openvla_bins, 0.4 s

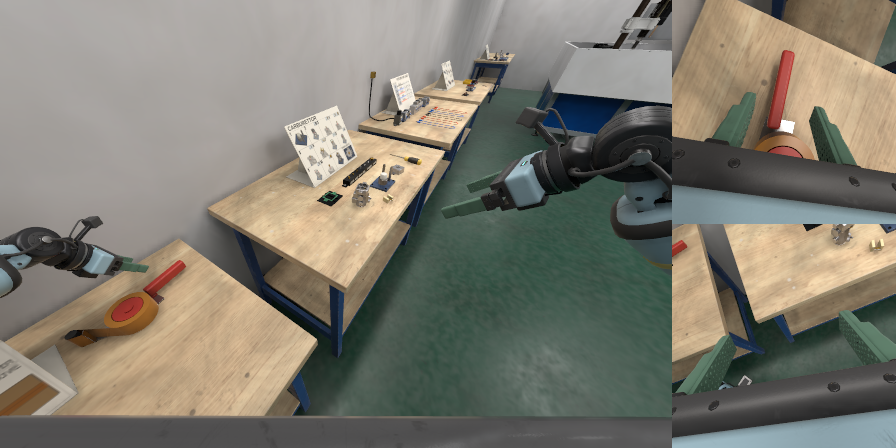R 248 -50 436, -50 21 84, 70 -47 53, 110. L -581 117 646, 20 33 92, 92 27 -29, 58. Base. Head 0 41. Camera 1436, 0 -75 -66

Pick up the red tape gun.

128 128 128 128 128 128 255 127 146 142 128 128 128 136 128 128 128 128 128
